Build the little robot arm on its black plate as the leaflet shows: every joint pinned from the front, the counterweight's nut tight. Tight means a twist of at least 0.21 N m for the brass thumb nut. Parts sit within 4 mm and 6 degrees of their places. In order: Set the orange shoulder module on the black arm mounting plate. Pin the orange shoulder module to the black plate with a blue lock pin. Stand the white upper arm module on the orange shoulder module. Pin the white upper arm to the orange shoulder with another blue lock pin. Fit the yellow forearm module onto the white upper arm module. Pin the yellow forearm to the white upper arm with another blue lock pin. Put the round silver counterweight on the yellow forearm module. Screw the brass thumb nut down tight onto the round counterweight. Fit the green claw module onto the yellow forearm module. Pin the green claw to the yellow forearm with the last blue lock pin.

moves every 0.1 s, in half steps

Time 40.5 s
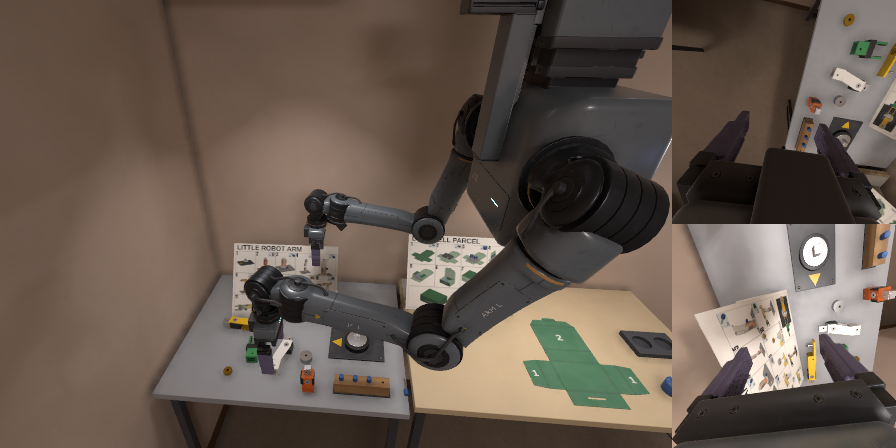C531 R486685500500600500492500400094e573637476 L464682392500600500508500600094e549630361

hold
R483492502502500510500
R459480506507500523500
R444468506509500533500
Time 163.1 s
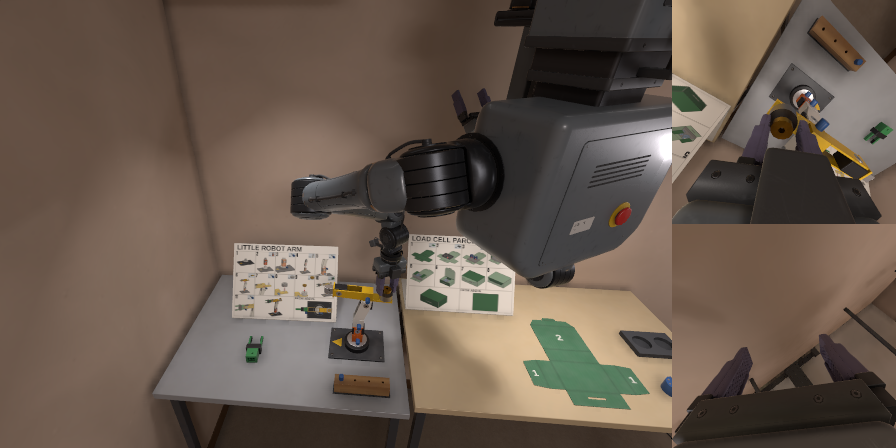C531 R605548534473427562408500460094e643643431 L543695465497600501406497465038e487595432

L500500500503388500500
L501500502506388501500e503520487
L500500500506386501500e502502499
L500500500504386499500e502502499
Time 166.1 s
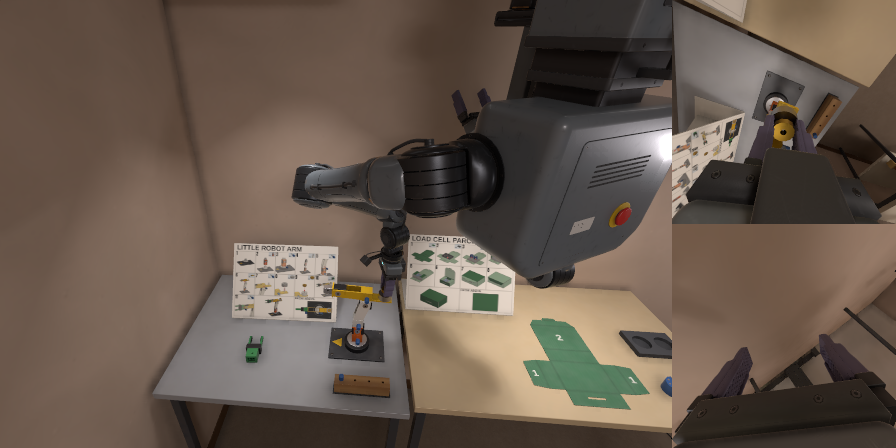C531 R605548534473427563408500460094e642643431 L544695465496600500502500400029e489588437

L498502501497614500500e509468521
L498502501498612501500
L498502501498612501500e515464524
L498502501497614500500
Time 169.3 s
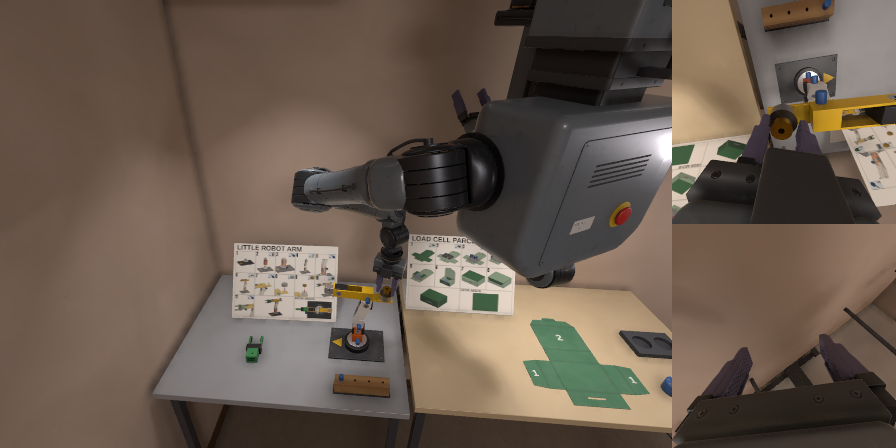C531 R605548534473427562408500460094e643643430 L544695465497600500404497529039e488592435

L499502498504388499500
L500500500506388501500
L501500502503386500500
L500500500503388500500
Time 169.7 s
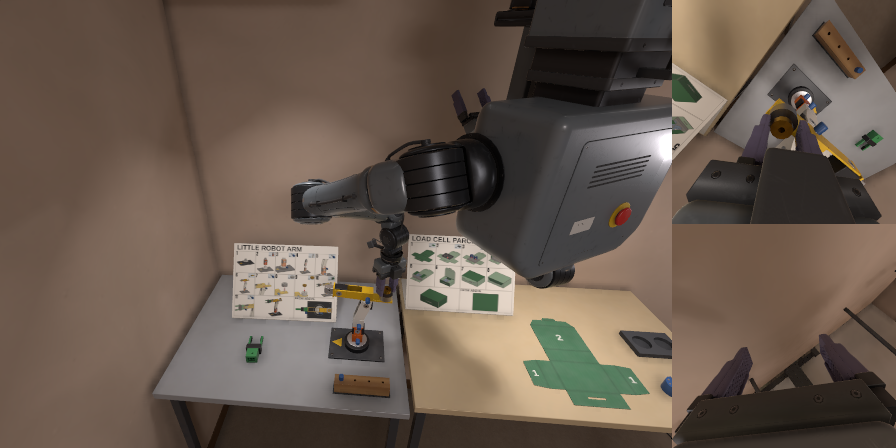C531 R605548534473427562408500460094e642643431 L543695465497600500416497445039e487598430

L500500500504388499500e501506494
L502500499504386499500
L500500500504386499500e501498502
L500502497503388500500e499494506
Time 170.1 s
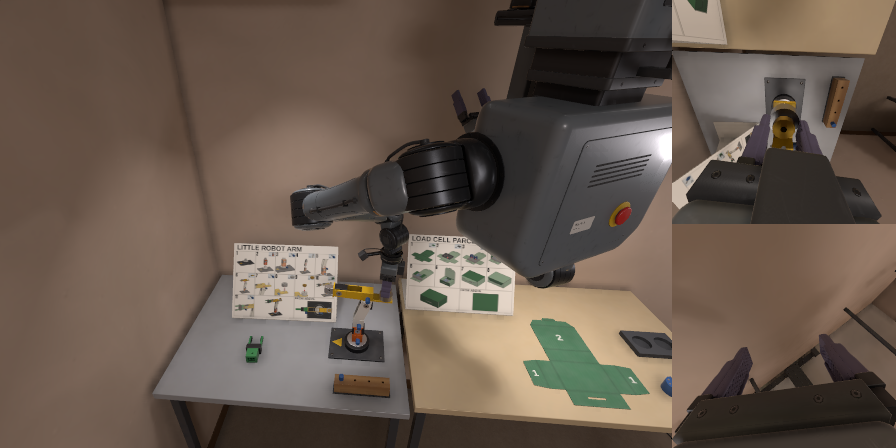C531 R605548534473427563408500460094e643643430 L544695465497600501488500401039e487599429

L498498501503388500500e501496504
L501500502504386499500e500502500
L500500500504386499500e500500500
L500500500504388499500e502502499
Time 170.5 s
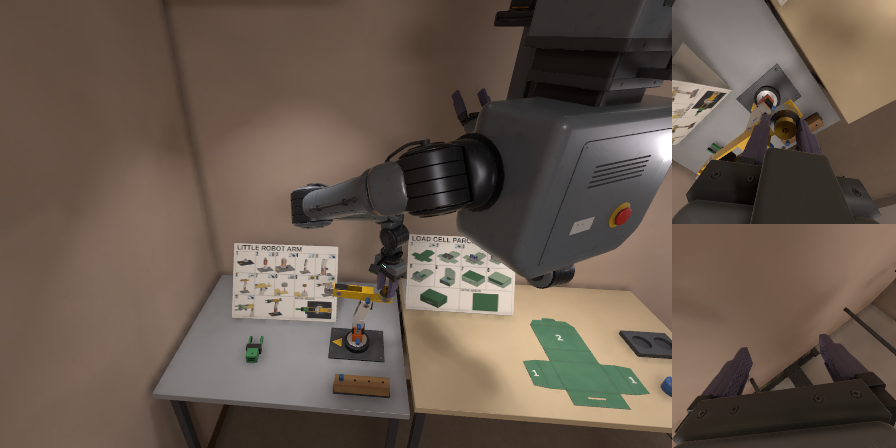C531 R605548534473427563408500460094e642643431 L543695465497600501569503427039e487599429

L500500500504388499500e501498502
L502500499504386499500
L500498500504386499500
L499500498502394499482e503522485
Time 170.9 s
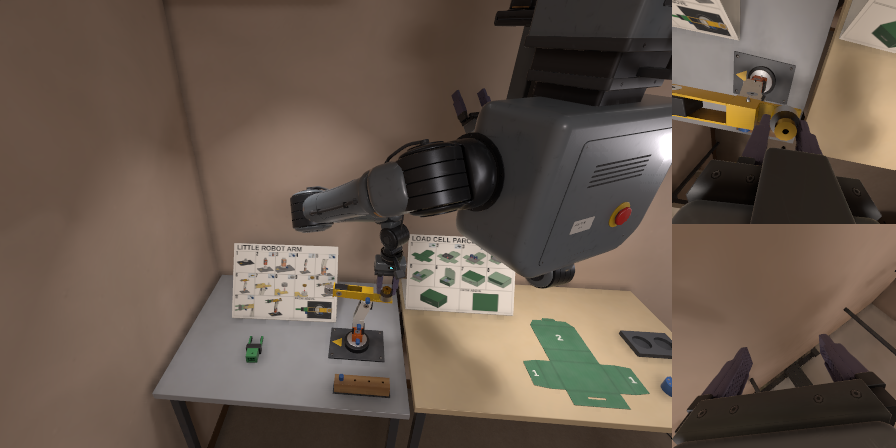C531 R605548534473427563408500460094e643643431 L544695465496600501600503506039e487602427

L500502500502436499500
hold
L500500500500498500500
hold
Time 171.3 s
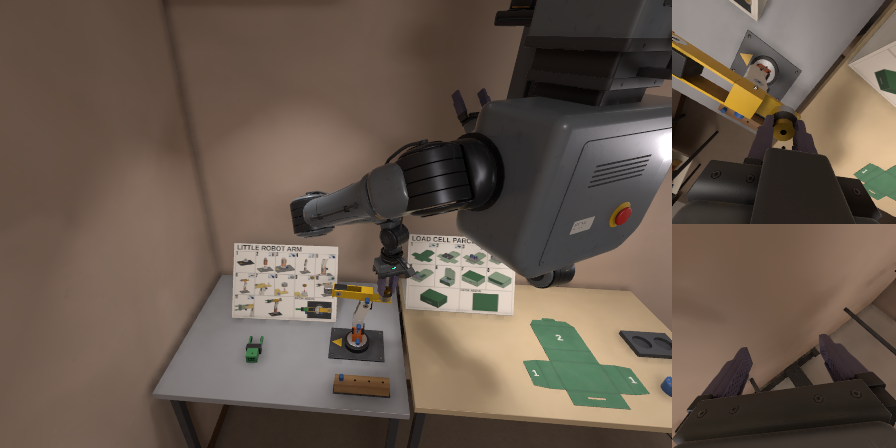C531 R605548534473427562408500460094e643643431 L544695465497600501594503534029e488603426

hold
hold
hold
L500500500498548501500e499484511
L500500500497596503500e497458531
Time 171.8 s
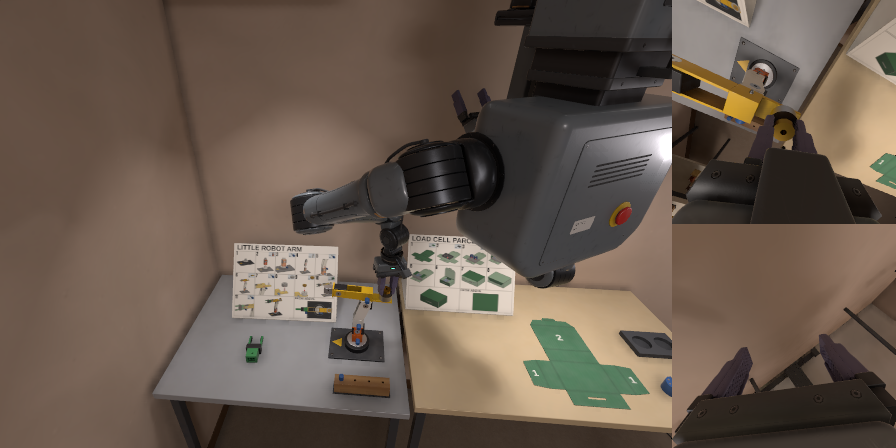C531 R605548534473427563408500460094e643643430 L544695465497600501600503509029e487602427

L498500501496612501500
L497500500496612501500e499464524
L499500498496612501500
L500500500497614503500
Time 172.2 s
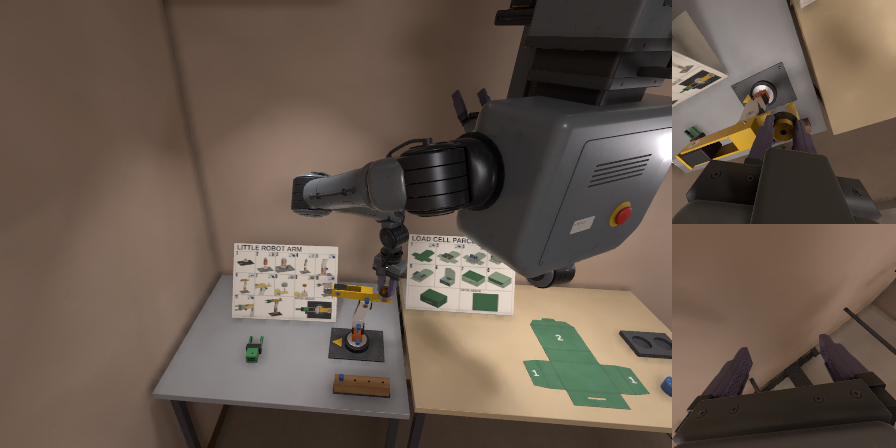C531 R605548534473427563408500460094e643643430 L544695465497600500571502430029e487593433

L500500500498614501500
L498500501497614500500
L498500501496612501500
L498500501497614503500
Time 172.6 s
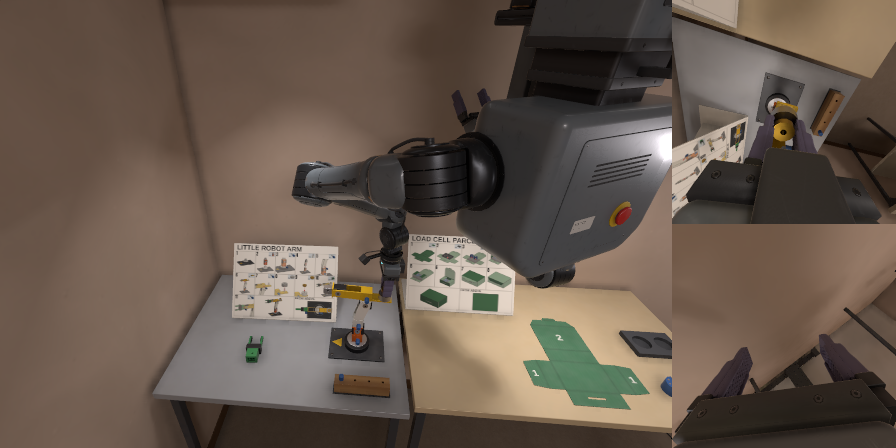C531 R605548534473427563408500460094e643643430 L544695465497600500491499400029e489588437

L500500500498614501500
L500500500497612500500e510466522
L500500503497614500500
L500500503497614500500
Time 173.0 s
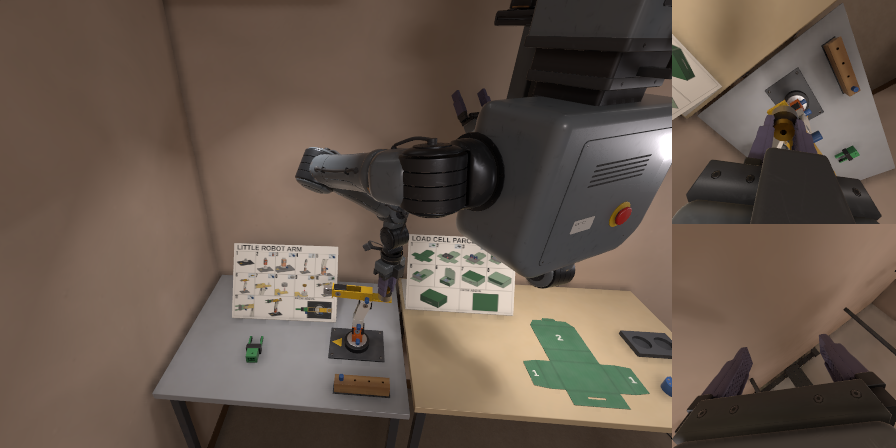C531 R605548534473427563408500460094e643643430 L543695465496600500418497443029e491581442

L500500500497612500500
L500500500497612500500e505490506
L500500500496614501500e499504498
L500500500496614501500e500502500
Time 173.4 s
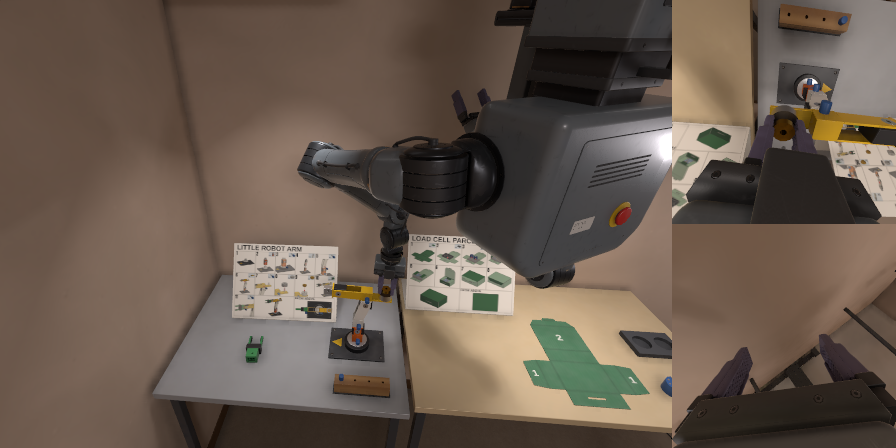C531 R605548534473427563408500460094e643643430 L543695465496600500404496527029e493578444

L500500500497614500500e499502498
L500500500497614500500e497504497
L500500500496612501500e501498502
L500500500496612501500e501498502
